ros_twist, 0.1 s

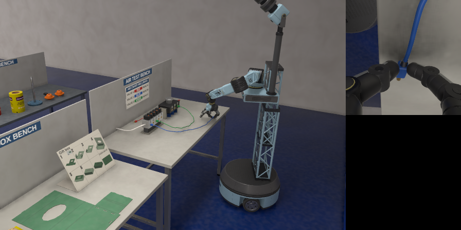R 427 2 39, -11 -39 -92, 96 -27 0, 9, tips 0 -18 175, 30 115 164, 0 15 177, -30 116 164. Base. Camera 537 3015 1247, 9 -92 -37, -99 -10 2

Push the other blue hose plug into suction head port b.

twist: {linear: {x: 0.030, y: -0.003, z: 0.098}, angular: {x: 0.01, y: 0.00, z: 0.53}}
gripper: {position: 0.000}
thumb: {thumb_x: 0.000, thumb_y: -0.033, thumb_z: 0.019}
index: {index_x: 0.000, index_y: -0.023, index_z: 0.011}
middle: {middle_x: 0.000, middle_y: 0.046, middle_z: 0.030}
ring: {ring_x: 0.000, ring_y: -0.022, ring_z: 0.011}
cmd_vel: {linear: {x: 0.000, y: 0.000}, angular: {z: 0.00}}
